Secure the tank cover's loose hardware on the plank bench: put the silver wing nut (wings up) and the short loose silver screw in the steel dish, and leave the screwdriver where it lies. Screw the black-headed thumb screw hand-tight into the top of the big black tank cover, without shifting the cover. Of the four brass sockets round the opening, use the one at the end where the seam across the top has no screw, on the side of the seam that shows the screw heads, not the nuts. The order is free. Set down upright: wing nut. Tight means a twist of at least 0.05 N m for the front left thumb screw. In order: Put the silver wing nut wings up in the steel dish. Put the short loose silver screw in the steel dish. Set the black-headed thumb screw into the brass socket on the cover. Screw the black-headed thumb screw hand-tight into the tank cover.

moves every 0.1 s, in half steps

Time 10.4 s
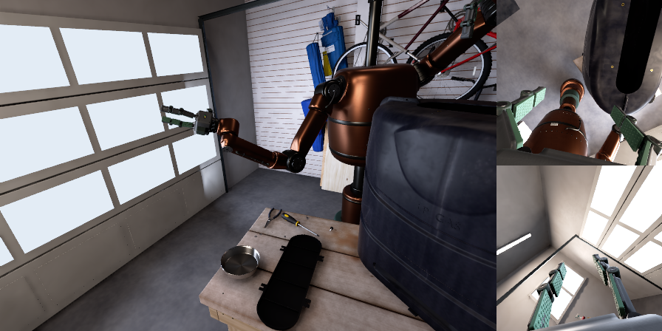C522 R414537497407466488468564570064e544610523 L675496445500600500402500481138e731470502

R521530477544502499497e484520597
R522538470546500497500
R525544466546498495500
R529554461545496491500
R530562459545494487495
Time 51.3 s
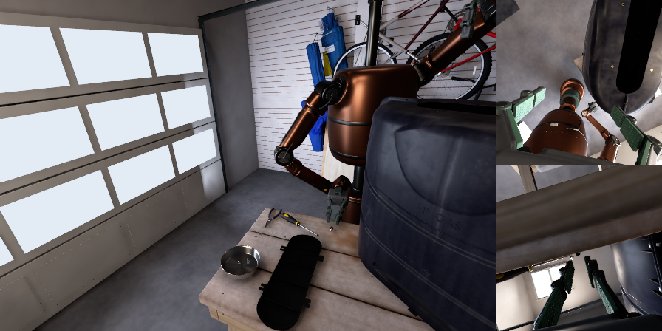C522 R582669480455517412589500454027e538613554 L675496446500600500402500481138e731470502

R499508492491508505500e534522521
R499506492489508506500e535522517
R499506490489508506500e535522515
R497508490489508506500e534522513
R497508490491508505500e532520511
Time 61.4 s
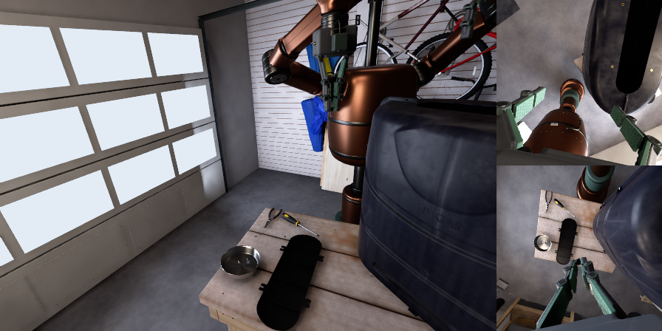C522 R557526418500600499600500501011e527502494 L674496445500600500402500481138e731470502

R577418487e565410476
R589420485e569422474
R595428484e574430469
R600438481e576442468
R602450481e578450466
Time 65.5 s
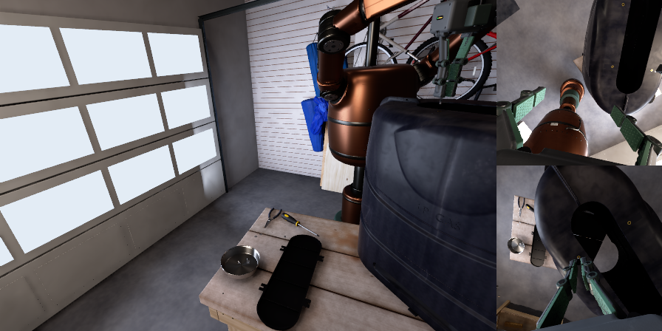C522 R619523403500600503600500501011e574481474 L675496445500600500402500481138e731470502

hold
hold
R500500502
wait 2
R498502500
R498506500
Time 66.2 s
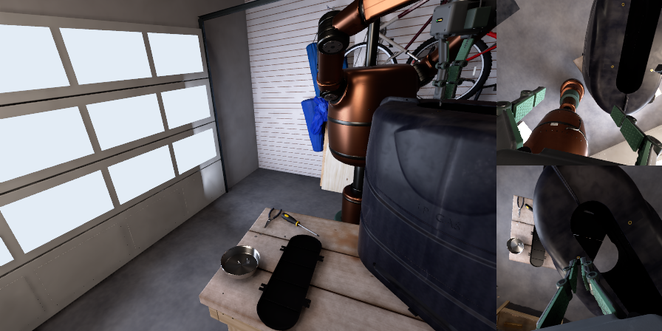C522 R619524402500600503600500501011e573481474 L675496445500600500402500481138e731470502

R498508500
R498508500
R498508498
R500508498
hold
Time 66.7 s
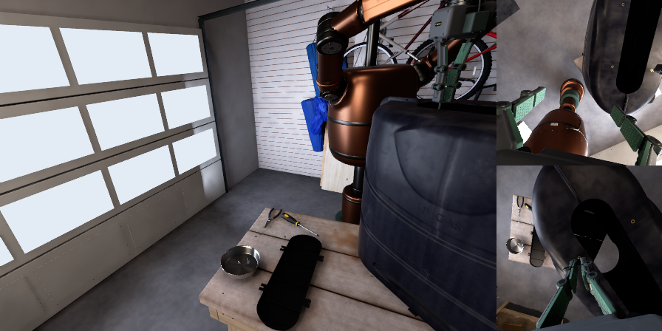C522 R618526402500600503600500501011e572482474 L675496445500600500402500481138e731470502

hold
R500500502
hold
hold
hold
hold
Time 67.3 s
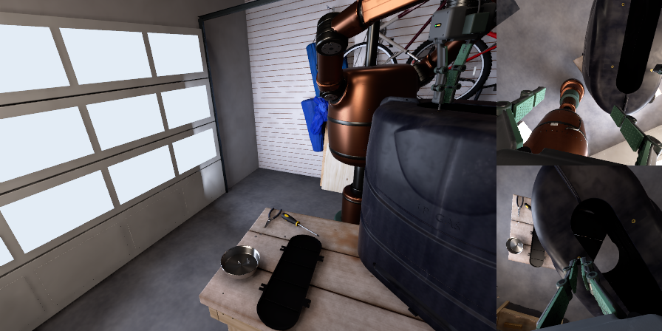C522 R618527402500600503600500501011e572482474 L675496445500600500402500481138e731470502

hold
R502498500
hold
R502500500
hold
R500502500
R500502500
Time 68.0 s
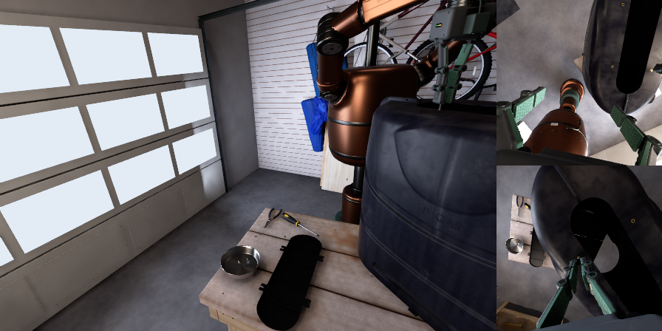C522 R618527402500600503600500501011e572482474 L675496445500600500402500481138e731470502

R500502502
R500502502
R500502502
hold
R500502500
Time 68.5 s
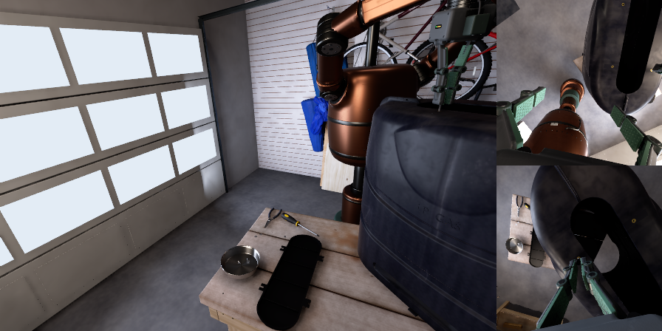C522 R618527402500600503600500501011e572483474 L675496445500600500402500481138e731470502

R500502500
hold
R502502502
hold
R500502502
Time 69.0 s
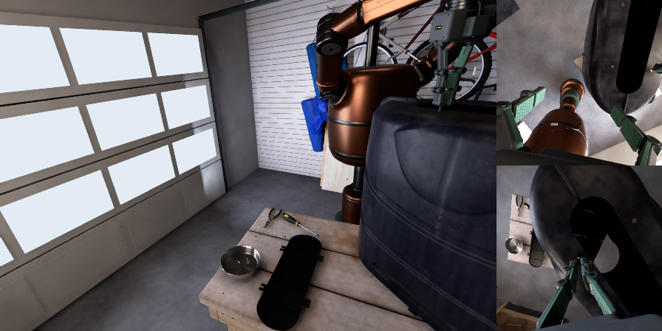C522 R618528402500600503600500501011e572483474 L675496445500600500402500481138e731470502

R500502500
hold
R500502502
hold
hold
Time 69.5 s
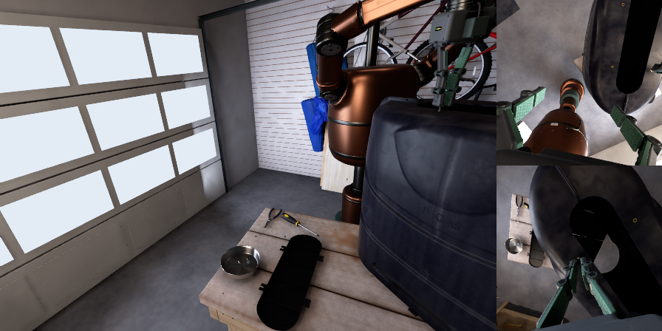C522 R618528402500600503600500501011e571483474 L675496445500600500402500481138e731470502

R500500500
R500502500
hold
hold
hold
R500502502
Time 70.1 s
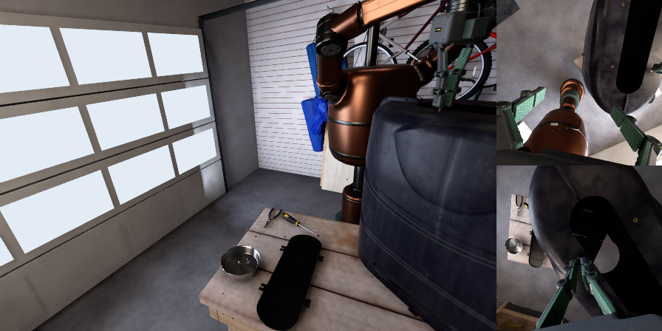C522 R618529402500600503600500501011e571483474 L675496445500600500402500481138e731470502

hold
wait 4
R500500500
R500502500
hold
R502502502
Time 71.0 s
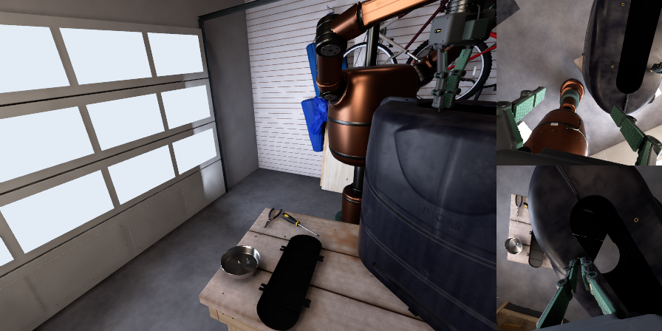C522 R618529402500600503600500501011e571483474 L675496445500600500402500481138e731470502

hold
R500500502
R500502500
hold
R500502502
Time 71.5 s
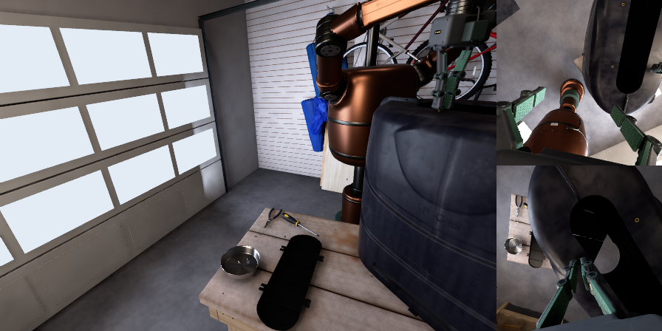C522 R618530402500600503600500501011e571484473 L675496445500600500402500481138e731470502

hold
hold
hold
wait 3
R500498500500500502514
R500498502502500502509
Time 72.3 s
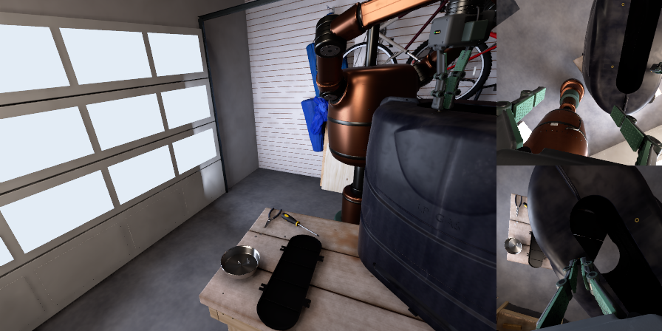C522 R618530402500600503600500501013e571484473 L675496445500600500402500481138e731470502

hold
R502500502
hold
R500500502498500500500
hold
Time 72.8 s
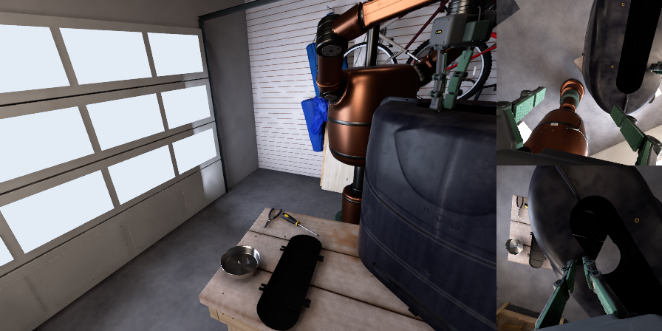C522 R619530402500600504600500501020e572484473 L675496445500600500402500481138e731470502

R499496506496498501500
R501496508
R501496510496500501500
hold
R499498504498500498500
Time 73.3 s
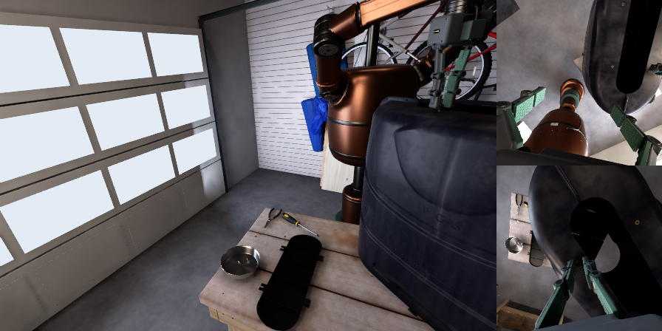C522 R619529403499600501600501502020e569483475 L675496445500600500402500481138e731470502

hold
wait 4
R502498502
hold
hold
R502500502500500500480
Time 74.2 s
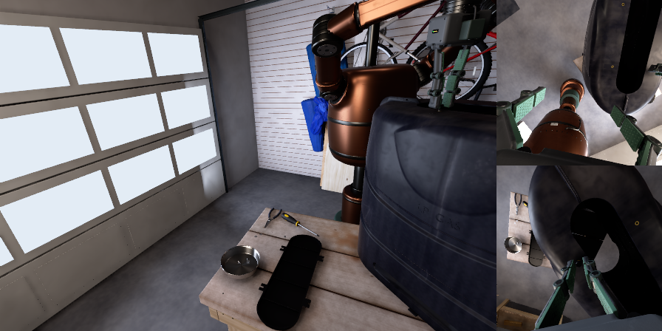C522 R619529403500600501600500502020e569483475 L675496445500600500402500481138e731470502

hold
hold
hold
hold
hold
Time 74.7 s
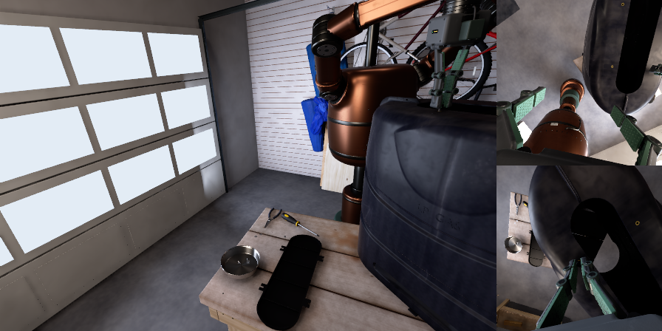C522 R618529403500600501600500502011e569483475 L674496445500600500402500481138e731470502

hold
R502498500
hold
hold
hold
hold
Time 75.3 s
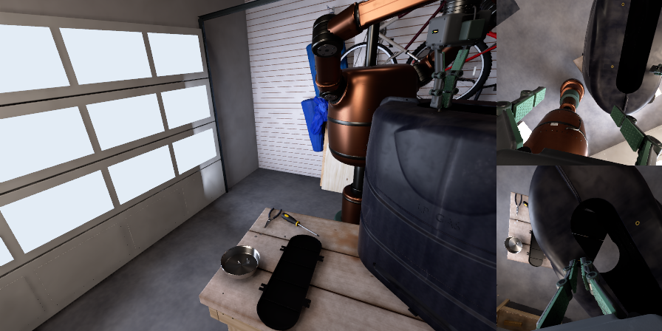C522 R618529403500600501600500502010e569483475 L675496446500600500402500481138e731470502

R502498502500508500500
R502498502500520500500
R502498502500530500500
R502498502500536500500
R500498502500536500500
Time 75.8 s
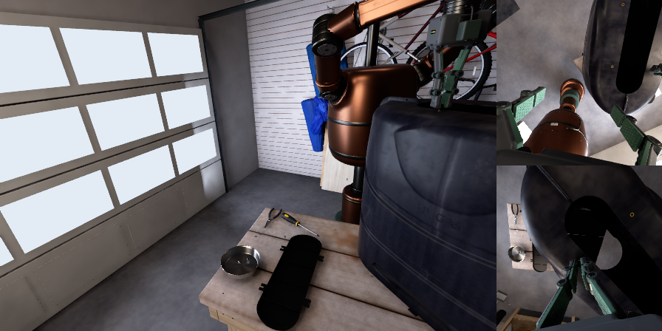C522 R618529403500600501599500485010e569483475 L675496445500600500402500481138e731470502

R500498502500530500500
R500498502500522500500
R500498502500516502500
R500498502500514500500
R500498502500518500500
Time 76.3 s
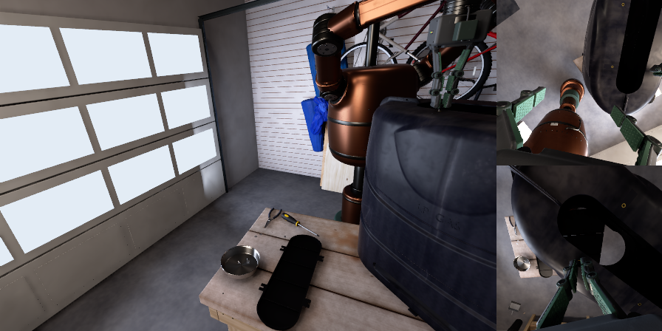C522 R618529403500600501595500470010e569482475 L675496445500600500402500481138e731470502

R500498502500526500500
R500498502500534502500
R500498502500538502500
R500498502500538500500
R500498502500538500500
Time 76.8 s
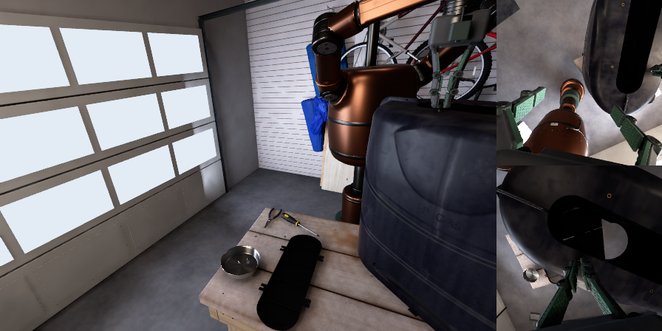C522 R618529403500600501585500447010e569482475 L675496445500600500402500481138e731470502

R500498502500538500500
R500498502500540502500
R502498502500540502500
R500498502500540500500
R500498502500538500500
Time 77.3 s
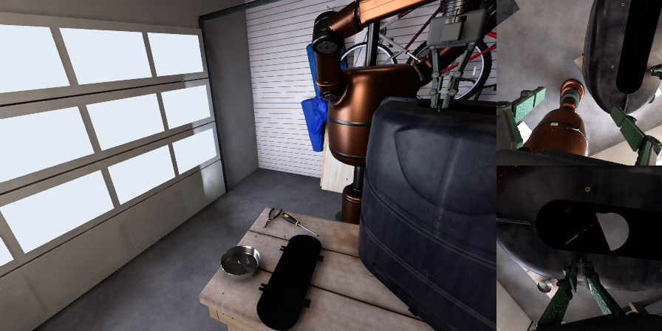C522 R618529403500600501565501424010e569481476 L675496445500600500402500481138e730470502

R500498502500538500500
R500498502500532502500
hold
hold
R500498502500502500500
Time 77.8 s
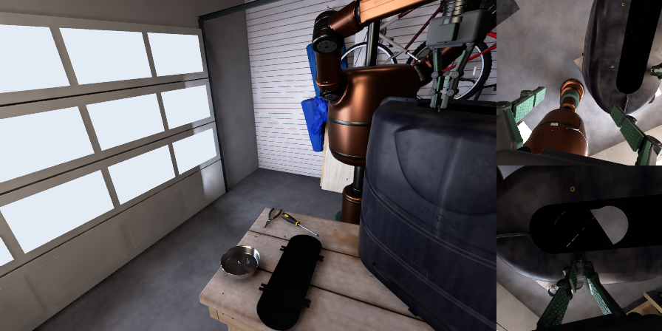C522 R618529403500600501552501414010e569481476 L675496445500600500402500481138e731470502

hold
hold
R500498502500518500500
R500498502500548500500
R500498502500578502500
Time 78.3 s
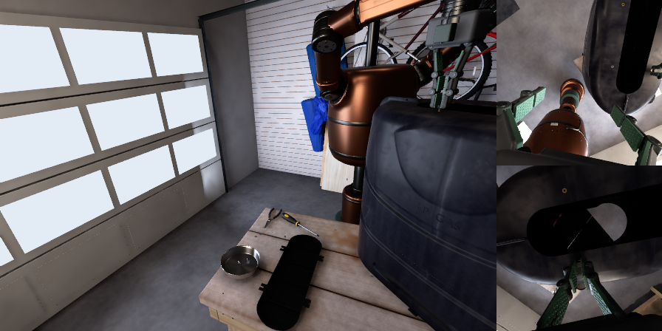C522 R618529403500600501537500407010e569480476 L675496445500600500402500481138e731470502

R500498502500592502500
R500498502500598502500
R500498502500598500500
R500498502500598500500
R500498502500598502500
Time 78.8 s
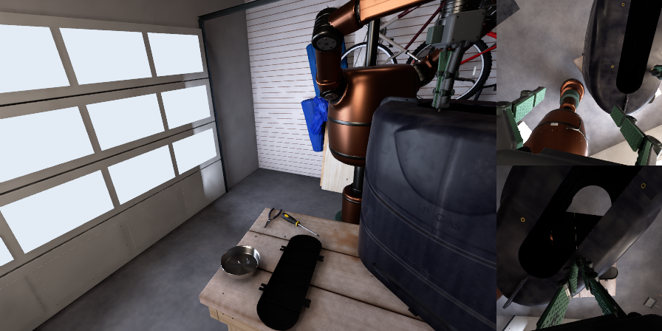C522 R618529403500600500467500406010e570478477 L675496445500600500402500481138e731470502

R502498502500598502500
R502498502500598502500
R500498502500598500500
R500498502500598500500
R500498502500598500500
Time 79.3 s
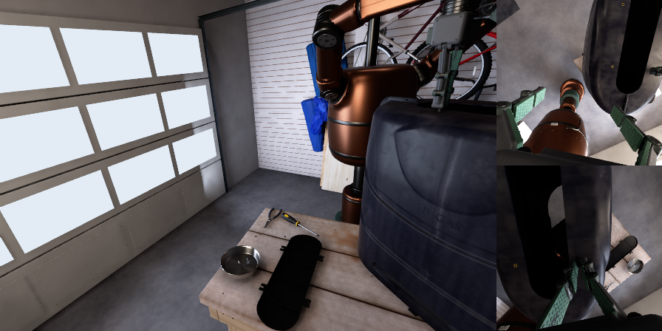C522 R618530403500600500412500452010e571476478 L675496445500600500402500481138e730470502

R502498502500598502500
R500498502500600502500
R500498502500600500500
R500498502500598500500
R502498502500598500500
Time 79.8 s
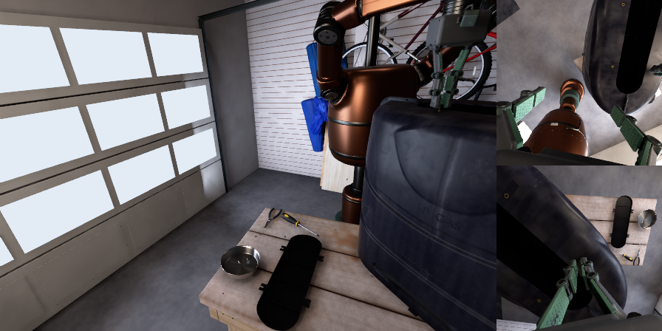C522 R618530403500600500403500524010e573474480 L675496445500600500402500481138e731470502

R502498502500598500500
R502498502500598500500
R502498502500598500500
R500498502500598502500
R500498502500598502500
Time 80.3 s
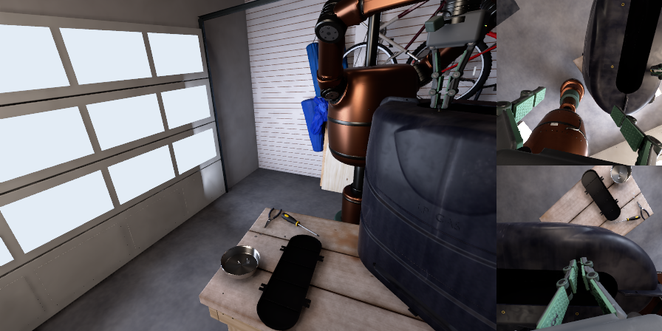C522 R618530404499600501444499583010e575472481 L675496445500600500402500481138e730470502

R500498502500598500500
R500498502500598500500
R500498502500598500500
R502498502500598502500
R502498502500588502500
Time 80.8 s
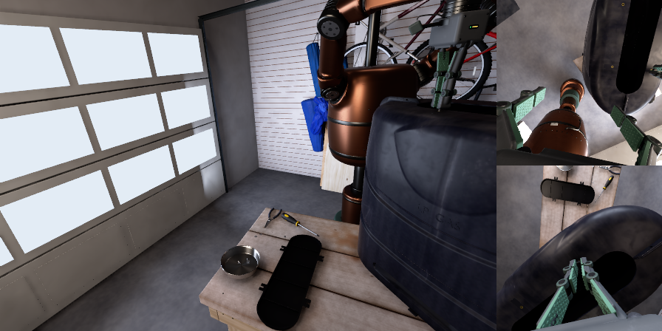C522 R618530404499600501513499599010e577469482 L675496445500600500402500481138e731470502

R502498502500568502500
R500498502498550500500
R502498502498538500500
R502498502500530500500
R500498502500520500500
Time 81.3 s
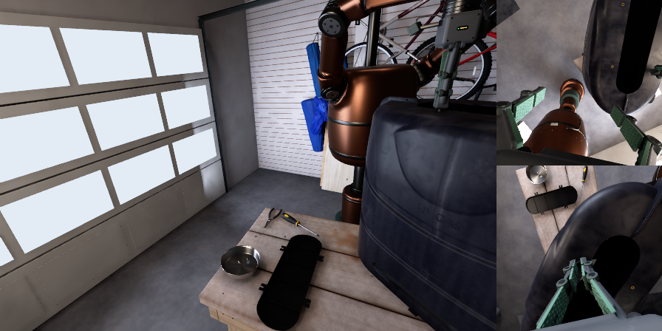C522 R618530404500600501546500589010e579467483 L675496445500600500402500481138e730470502

hold
hold
hold
R500498502500500500514
R500498502500500500508
hold
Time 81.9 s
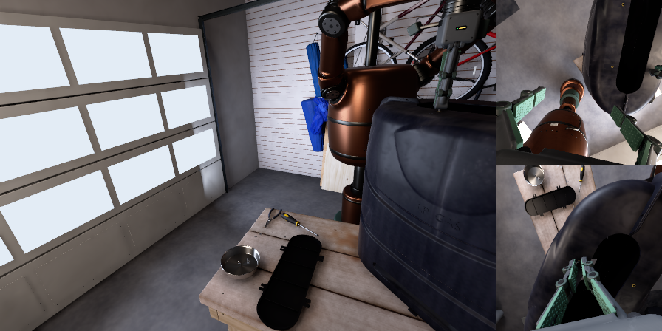C522 R618529404500600500548500588016e579467483 L675496445500600500402500481138e731470502

hold
hold
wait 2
R500500502500494500500
R500500502500458500500
R500500500500416500500
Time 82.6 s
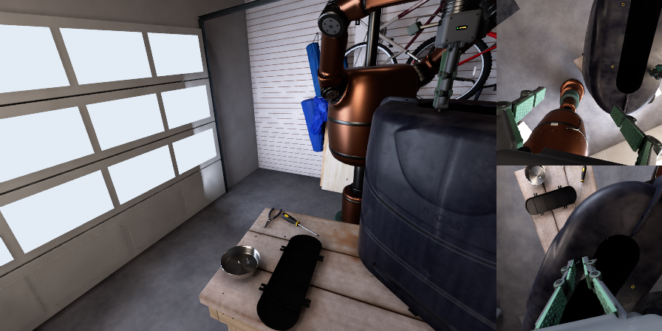C522 R618529404500600500542500591019e578468483 L675496446500600500402500481138e731470502

R500500500500382500500
R500500500502368498500
R500500500502364498500
R500500500502364498500
R500498500500364500500
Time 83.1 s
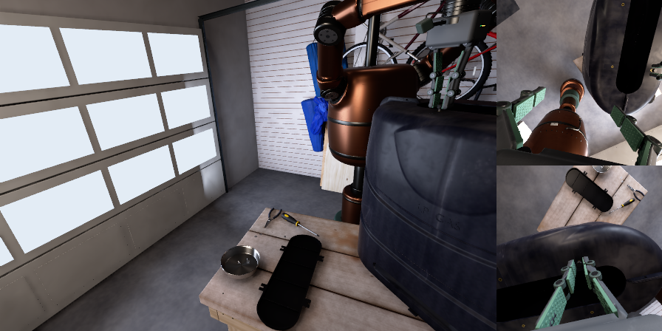C522 R618530404500600501452499588019e573474479 L675496445500600500402500481138e731470502

R500500500500364500500
R500500502500364500500
R500500502502364500500
R500500502502364498500
R500500500502364498500
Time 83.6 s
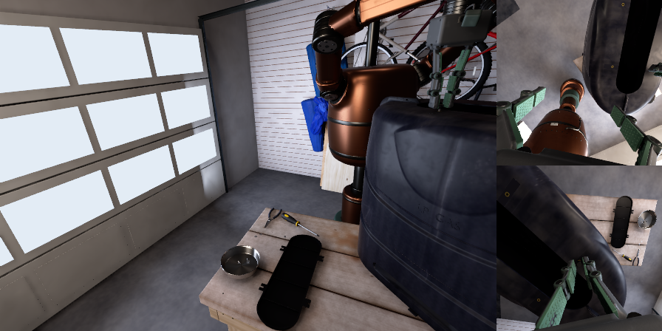C522 R618530403500600501400500505019e570481476 L675496445500600500402500481138e731470502

R500500500500364498500
R500500500500364500500
R500500502500362500500
R500498502500388500500
R500500502500430500500
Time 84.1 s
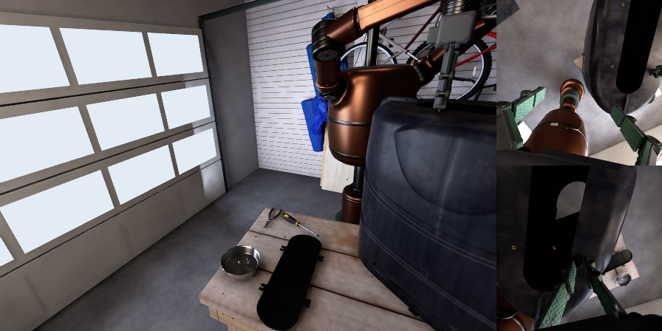C522 R618530403500600501441500419019e568487473 L675496445500600500402500481138e731470502

hold
hold
hold
hold
R500498500500500500481
hold
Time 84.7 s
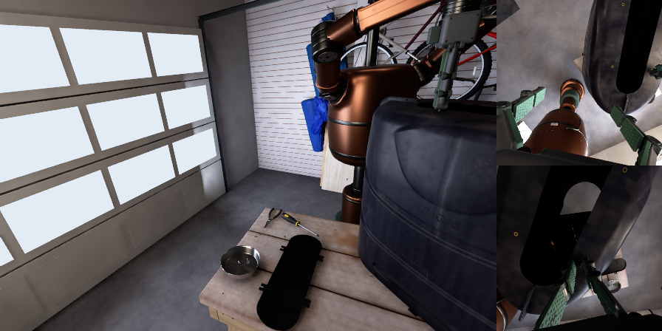C522 R618530403500600501452500412018e567488472 L675496445500600500402500481138e731470502

hold
hold
hold
hold
hold
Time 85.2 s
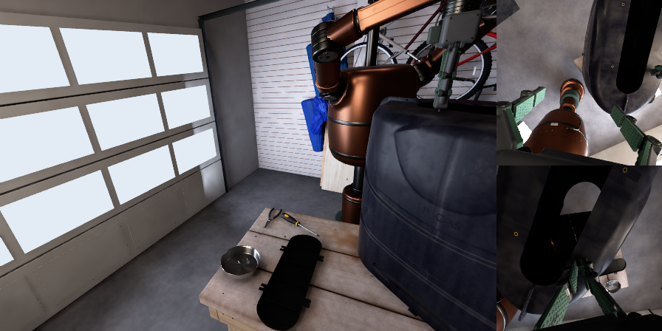C522 R618530403500600501452501412011e567488472 L675496446500600500402500481138e731470502

hold
hold
hold
hold
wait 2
R500498500500518500500
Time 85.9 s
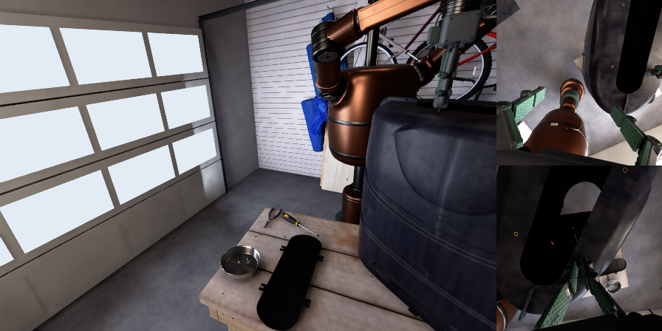C522 R618530403500600501452501412010e567488472 L675496446500600500402500481138e731470502

R500498502500550500500
R500498502500580500500
R500498502500594502500
R502498502500598502500
R502498502500600502500
